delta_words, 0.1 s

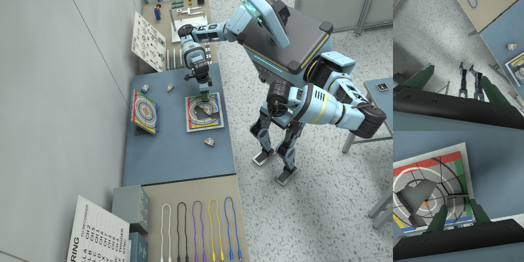R -137 1244 1139, 0 100 0, -6 0 100, 54. L 159 985 685, 0 100 0, -65 0 76, 110. Base. Camera 2158, -12 80 58, 99 15 0

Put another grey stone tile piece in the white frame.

R down 5 tipaway 0 close 9 L right 0
